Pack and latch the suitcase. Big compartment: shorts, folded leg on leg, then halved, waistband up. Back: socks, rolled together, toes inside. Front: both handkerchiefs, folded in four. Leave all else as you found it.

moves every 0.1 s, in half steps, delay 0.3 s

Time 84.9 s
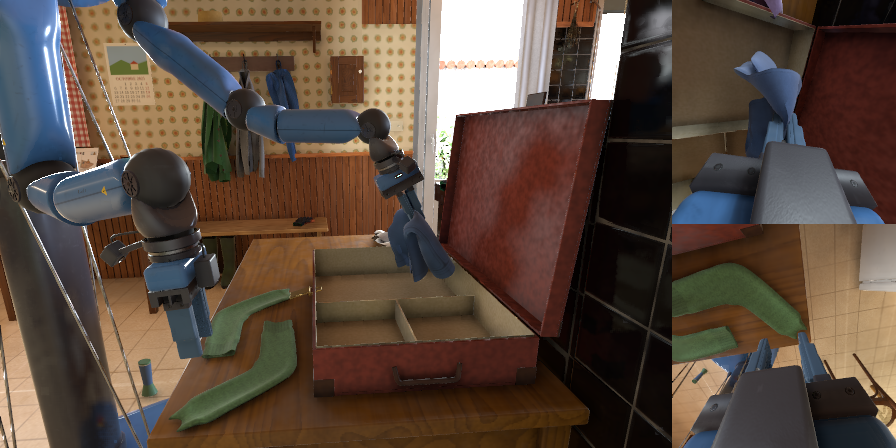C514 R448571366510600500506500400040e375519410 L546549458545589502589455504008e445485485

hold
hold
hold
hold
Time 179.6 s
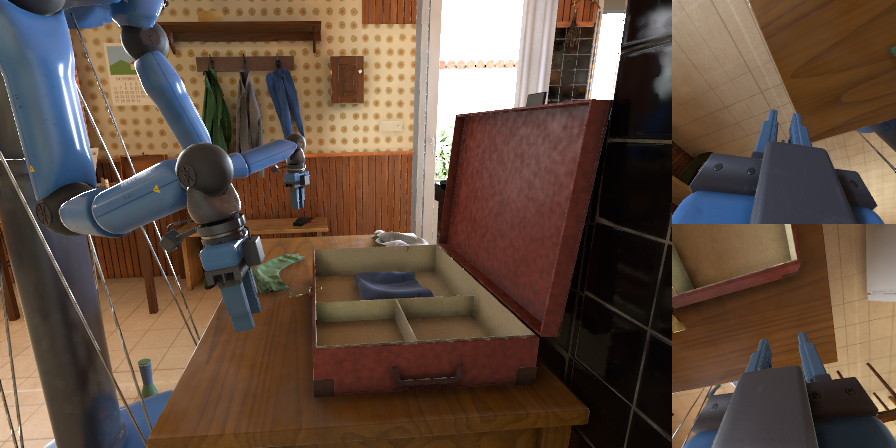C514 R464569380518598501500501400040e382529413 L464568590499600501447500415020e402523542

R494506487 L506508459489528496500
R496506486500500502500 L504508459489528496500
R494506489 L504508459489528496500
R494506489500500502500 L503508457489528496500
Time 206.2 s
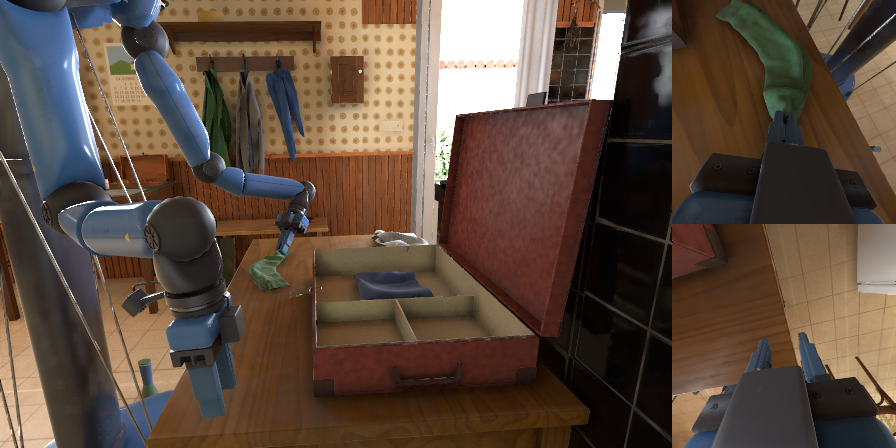C514 R458584355509600500500500400040e390528406 L454591531469572438411501545005e403524535

L497498496515500492500
L497496494521500489500
L497496494524500488500
L497496494526500486500
L497496494526500486500
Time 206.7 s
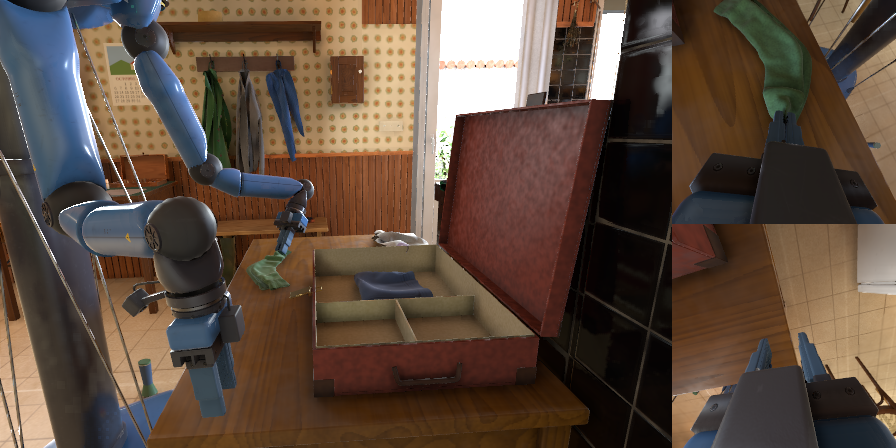C514 R458584355509600500500500400040e390528406 L454590531472577442411501546005e400525533

L497496496526500486500
L497496496526500488500
L499496496526500486500
L499494496526500486500
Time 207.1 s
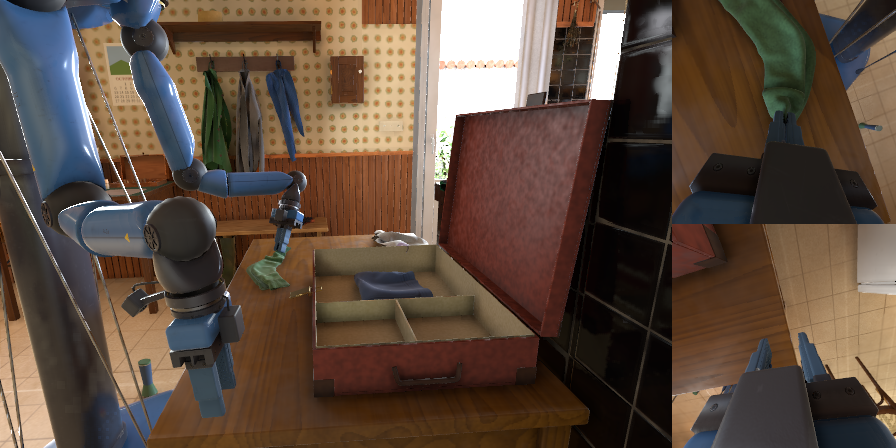C514 R458584355509600500500500400040e390528406 L453590529480589459411501546005e391528527

L497496496526500486500
L495498497526500486500
L495500495526500486500
L497500492526500486500
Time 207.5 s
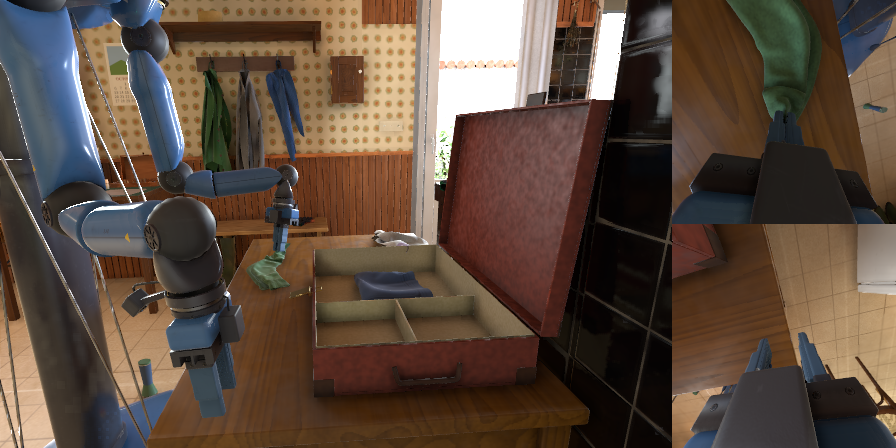C514 R458584355509600500500500400040e390528406 L453588528490597478411501546005e382529523

L497500494526500486500
L497498494526500486500
L497498494526500486500
L497498494526500486500
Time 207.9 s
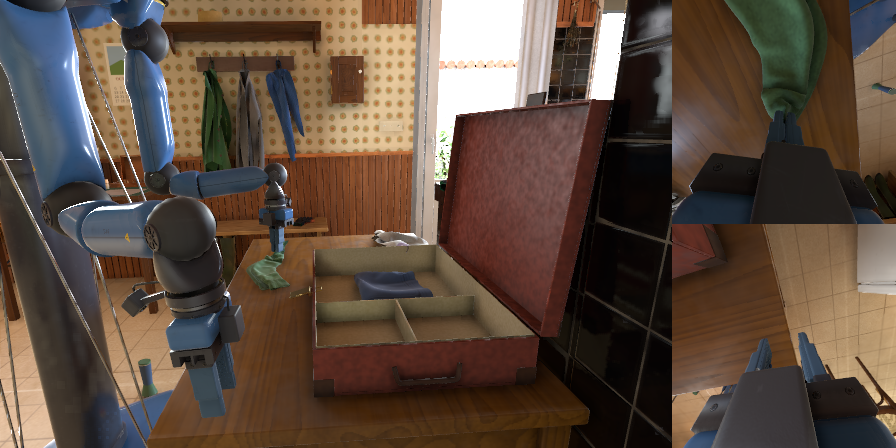C514 R458584355509600500500500400040e390528406 L452588527500600498411501546005e373529521

L497498494526498486500
L495498493526500486500
L497496492526500486500
L497498494526500488500
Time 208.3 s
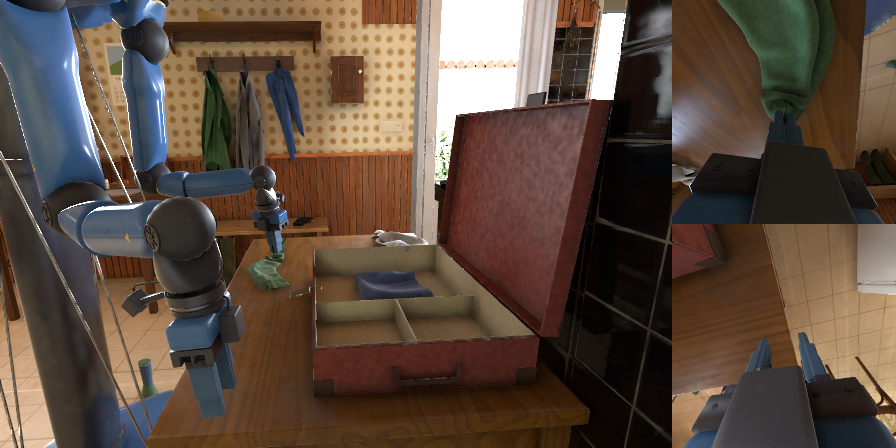C514 R458584355509600500500500400040e390528406 L451588526511598519411501546005e366529522

L497500494526500488500
L495502493526500486500
L495502493526500486500
L495504495526498488500
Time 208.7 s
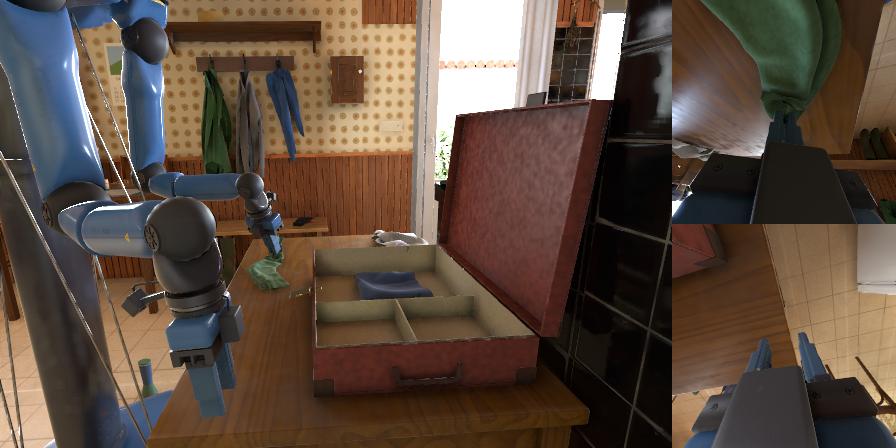C514 R458584355509600500500500400040e390528406 L451587524520590538411500546005e363529525

L497504492526498488500
L497502492526500486500
L497502492526500486500
L495502493524500486500
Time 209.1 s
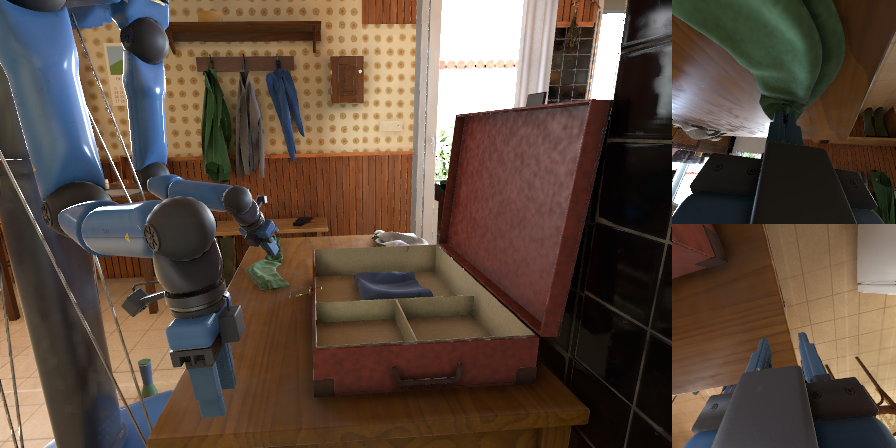C514 R458584355509600500500500400040e390528406 L450588523528578556411500546005e364529527

L495500493524500488500
L495500493526500488500
L497500492521500489500
L499500494513500492500
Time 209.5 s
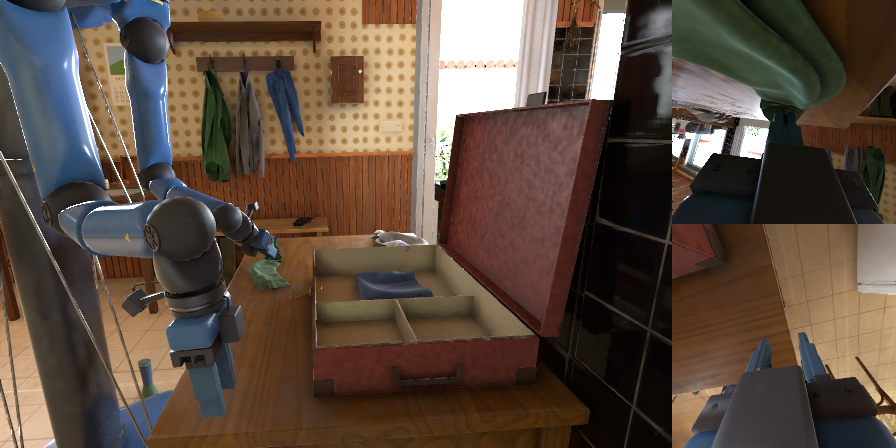C514 R458584355509600500500500400040e390528406 L449589521536562570411500546005e368529527

hold
L500500500502500500500
hold
hold
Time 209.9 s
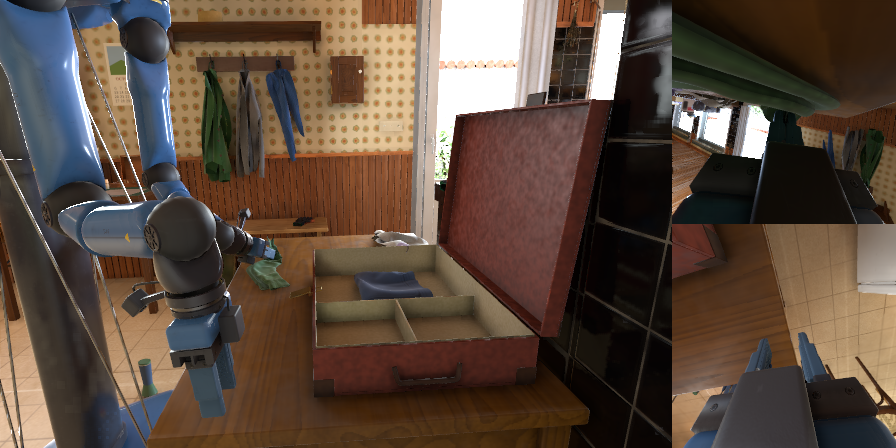C514 R458584355509600500500500400040e390528406 L448589519540547579411500546005e372529524

L501502504492500503500
L503504508485500508500
L504506510479500511500
L504506512474500514500
L506506511472500514500
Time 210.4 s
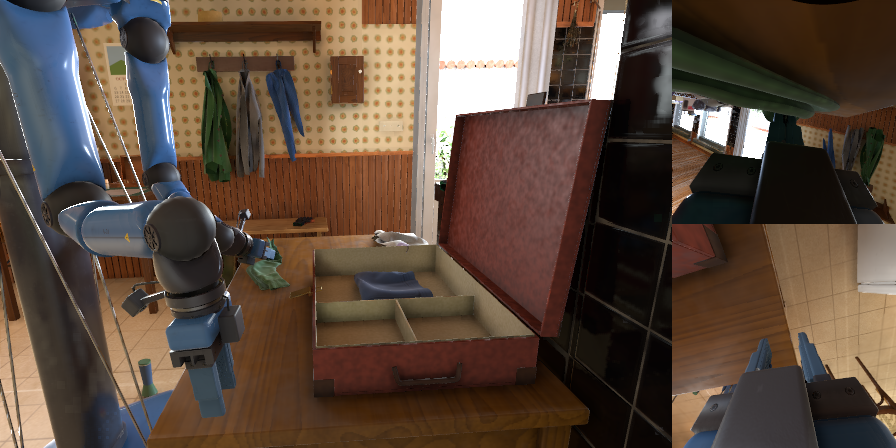C514 R458584355509600500500500400040e390528406 L448589520540548578411500546005e372529524

L506506511472500514500
L505504509474500514500
L504504510474500514500
L504506510472500514500
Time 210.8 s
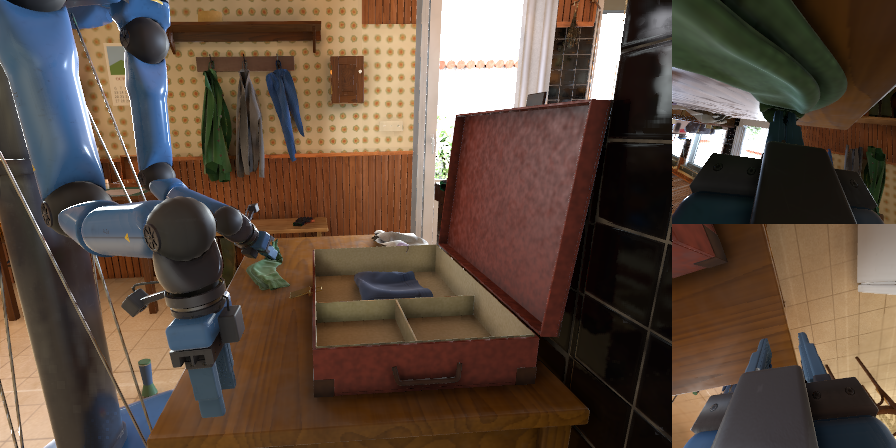C514 R458584355509600500500500400040e390528406 L449590522534566567411500546005e367529527

L505508509472500514500
L506508511474500514500
L506508511474500514500
L504510510472500514500
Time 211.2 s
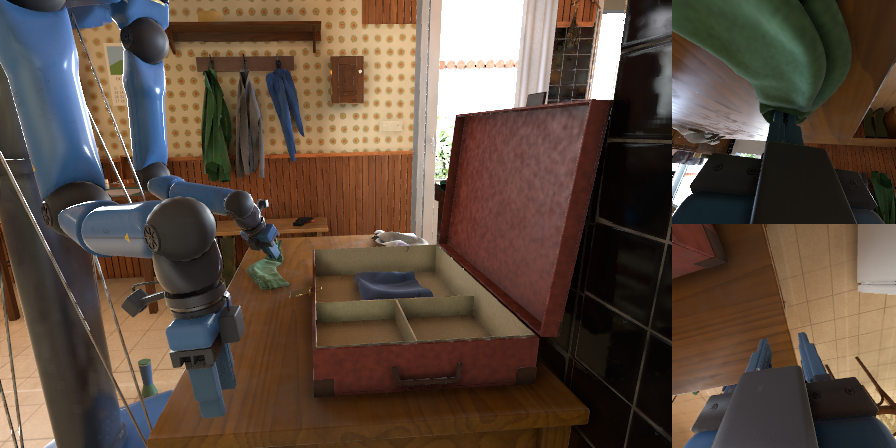C514 R458584355509600500500500400040e390528406 L450591524526582551411500546005e364529526

L504512510472500514500
L504512512474500514500
L504514512474500514500
L504514512472500516500
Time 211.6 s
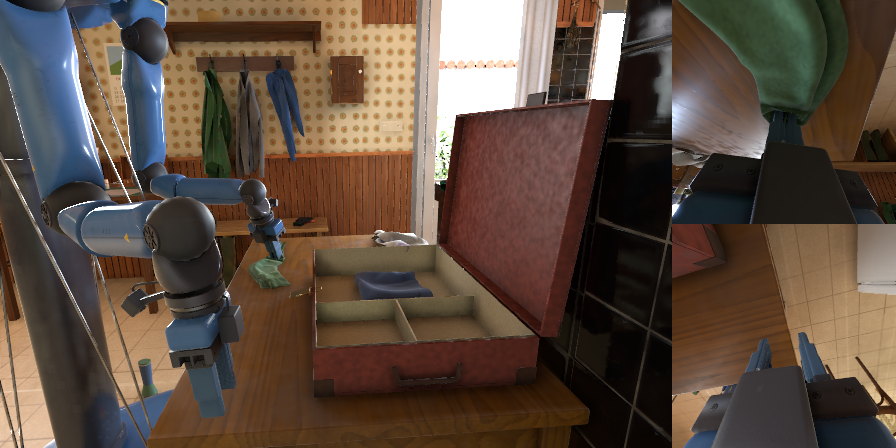C514 R458584355509600500500500400040e390528406 L452593526517593533411500546005e364529524

L504516512474500516500
L504514512480500513500
L501512508487500508500
L499512504495500505500
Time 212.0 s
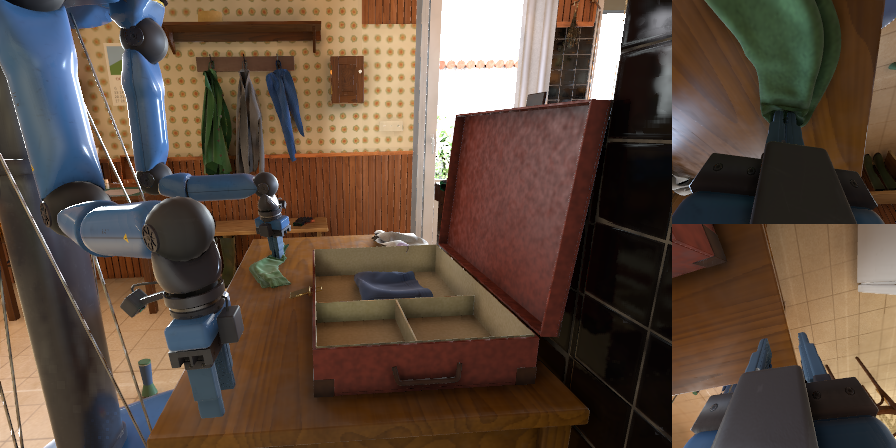C514 R458584355509600500500500400040e390528406 L453593528508599512411501546005e369529521

hold
L498512502500498502500
hold
hold
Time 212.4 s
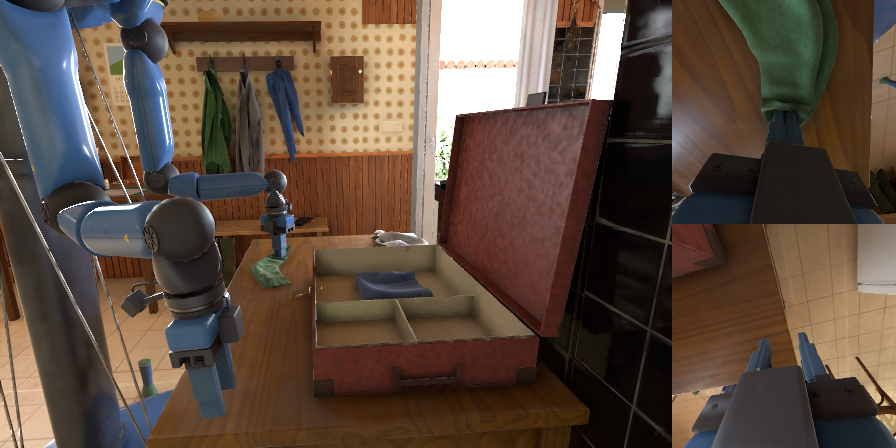C514 R458584355509600500500500400040e390528406 L454594529502600500411502546005e374529521

L502500502500500500500
hold
hold
L498504500
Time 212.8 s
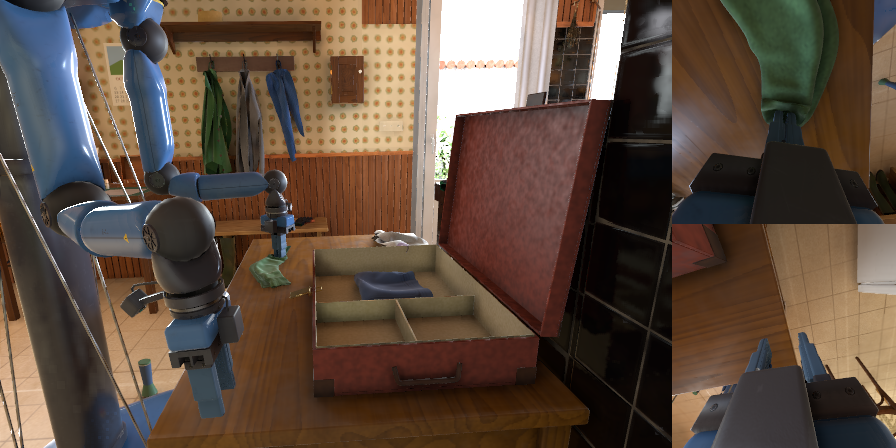C514 R458584355509600500500500400040e390528406 L454594529502600500411502546005e374529521

hold
L500500500500500500500
hold
hold
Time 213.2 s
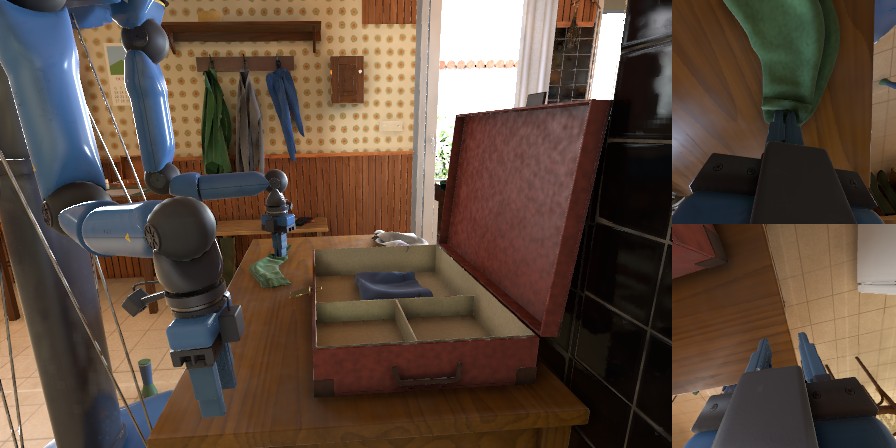C514 R458584355509600500500500400040e390528406 L454593529502600500411502546005e374529521

hold
hold
L500500500
hold
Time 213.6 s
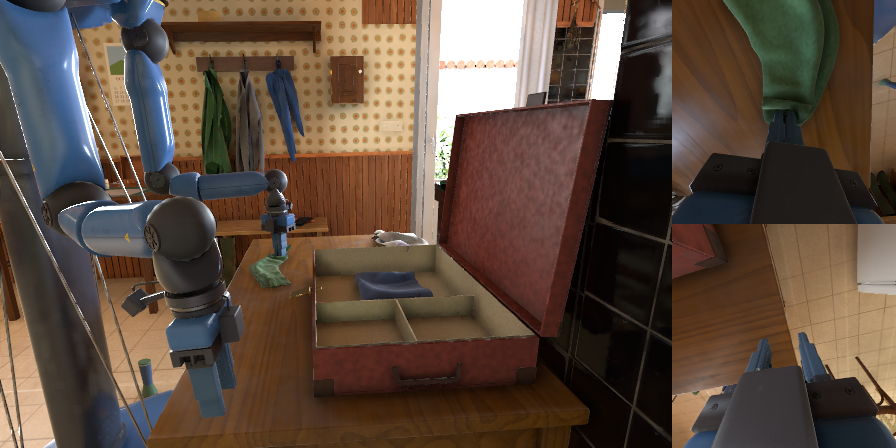C514 R458584355509600500500500400040e390528406 L454593529502600499411502546005e374529521

hold
hold
L500500500500500500537
hold
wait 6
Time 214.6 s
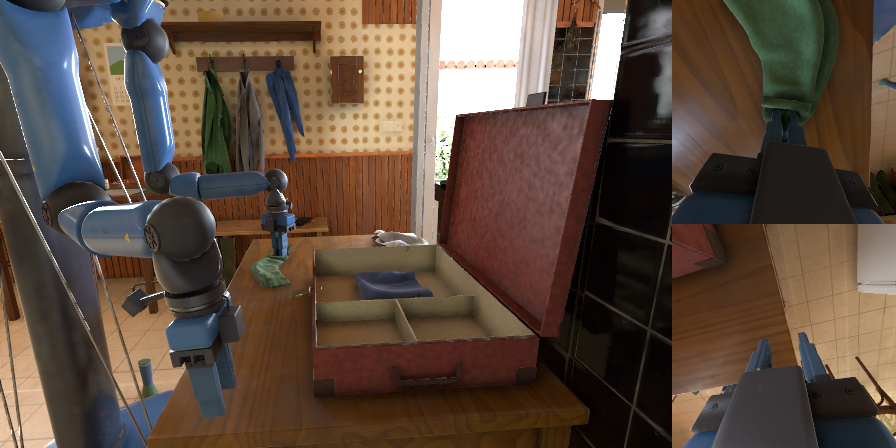C514 R458584355509600500500500400040e390528406 L454593529502600500411502546018e374529521

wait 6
L496502501502492502493
L494500501502482502500
L494490499500474502500
L495480497500468500504
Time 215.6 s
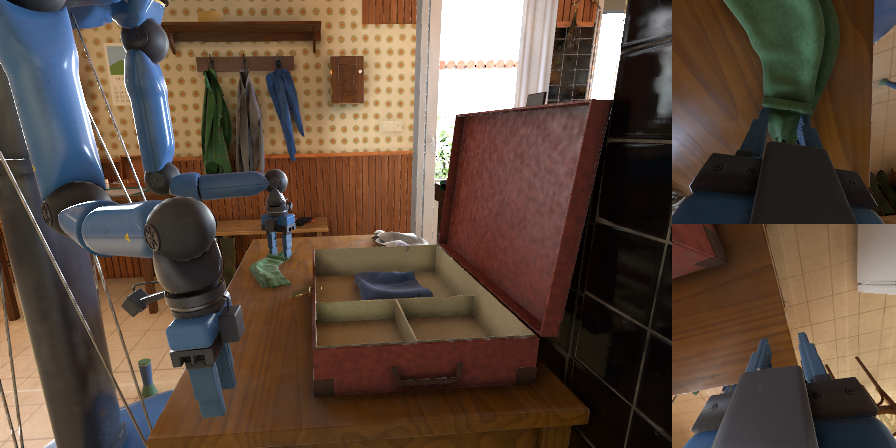C514 R458584355509600500500500400040e390528406 L454593529502600500411502546042e374529521

L497484496500466500500
L500492498500466500500
L500494500500466500500
L500494500500466500500
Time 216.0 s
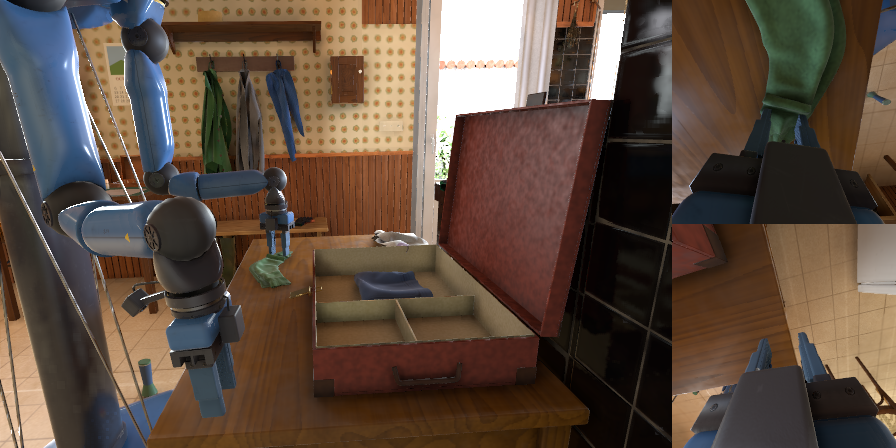C514 R458584355509600500500500400040e390528406 L453591529501600501404501529035e373529521

L498494500498466500500
L498494500498466500500
L500496498500466500500
L500496498500468500500
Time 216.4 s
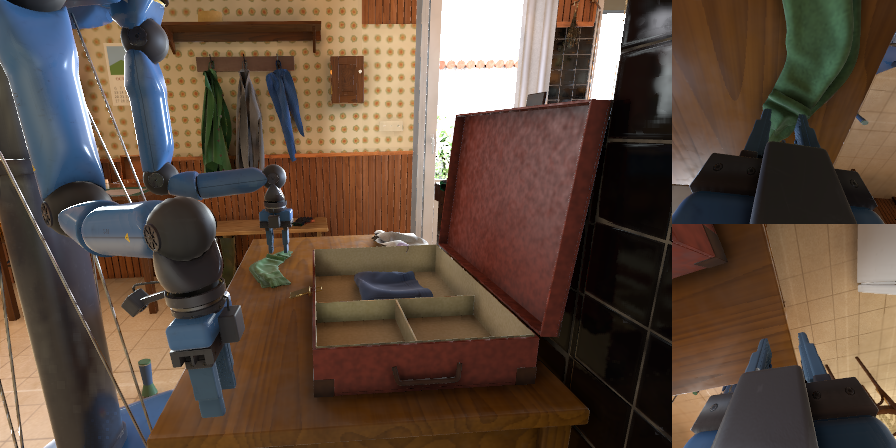C514 R458584355509600500500500400040e390528406 L453589529501600501400501503036e373529521

L500494500500468500500
L500494500500466500500
L500494498500466500500
L498494498500466500500
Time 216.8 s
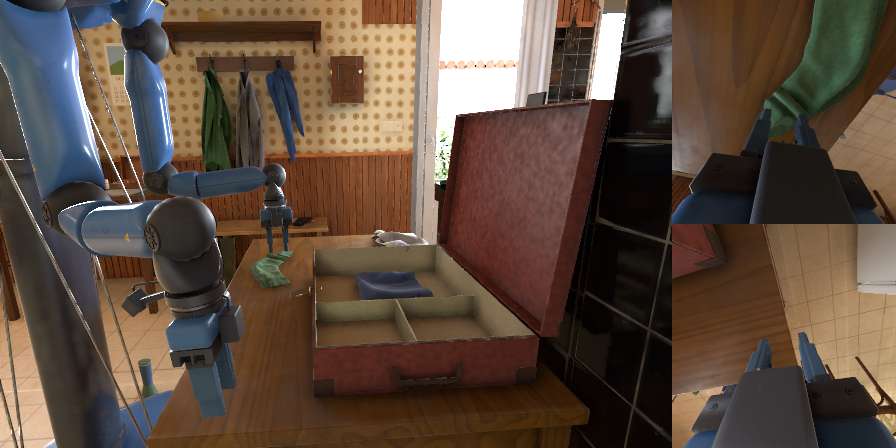C514 R458584355509600500500500400040e390528406 L453588529501600501403501477036e373529521

L498496498500466500500
L500496498500466500500
L500494498500468500500
L500494498500468500500
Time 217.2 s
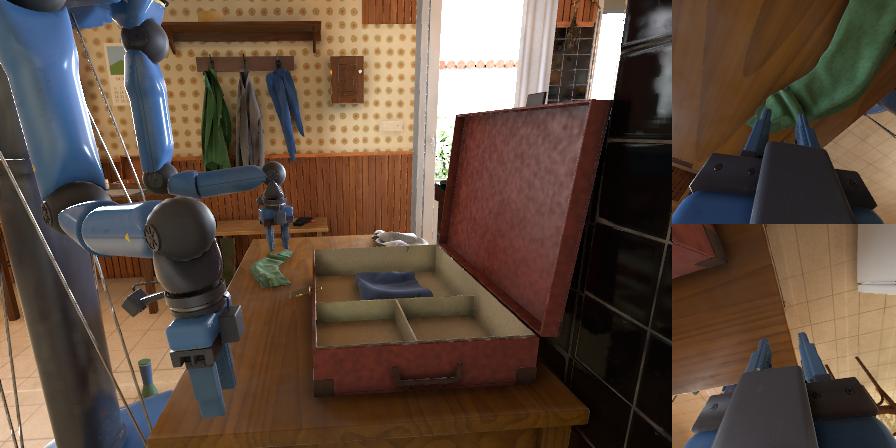C514 R458584355509600500500500400040e390528406 L453587528501600501412501452036e373529521

L500496500498466500500
L500494500498466500500
L500494498500466500500
L500494498500468500500
